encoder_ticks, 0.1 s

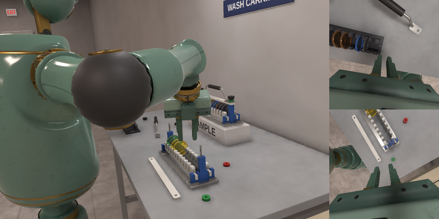R joints 92 92 -83 137 -109 90 136, 329 -317 202, 14 27 -95, 88 -48 0, 26. L joints 55 65 -52 113 115 -118 73, 419 345 119, 1 0 -100, -15 -99 0, 14. Torso joints 357. Base. Camera -13 -845 434, 45 86 -24, 87 -48 -8
3100,3100,1100,3608,812,3067,3599,26,2679,2791,1458,3339,3358,705,2876,14,357,0,0,2048

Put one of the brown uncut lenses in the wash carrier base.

3100,3099,1101,3608,811,3068,3599,26,2651,2842,1497,3251,3352,743,2728,14,357,0,0,2048
